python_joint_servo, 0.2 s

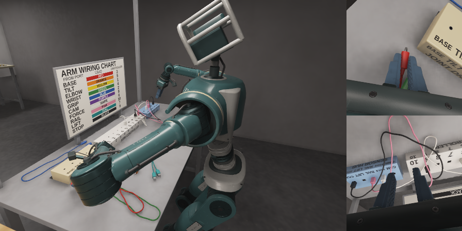R joints 68 83 -57 112 82 -84 28, 445 -410 213, 34 0 -94, 0 100 0, 30. L joints 72 65 -100 117 26 -64 -83, 491 314 42, 62 18 -76, 37 -93 8, 13. Torso joints 402. Base. Camera -63 753 598, 30 -87 -39, -94 -33 3
right.servo_j([1.189, 1.444, -0.991, 1.956, 1.437, -1.463, 0.495])
right.gripper.move(0.030)
left.servo_j([1.250, 1.128, -1.744, 2.044, 0.462, -1.119, -1.440])
left.gripper.move(0.013)
torso.move(0.402)
base.move(0.000, 0.000, 0.000)

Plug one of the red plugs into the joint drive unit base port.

right.servo_j([1.188, 1.444, -0.992, 1.957, 1.436, -1.462, 0.496])
left.servo_j([1.279, 1.161, -1.712, 2.095, 0.501, -1.140, -1.257])
left.gripper.move(0.000)
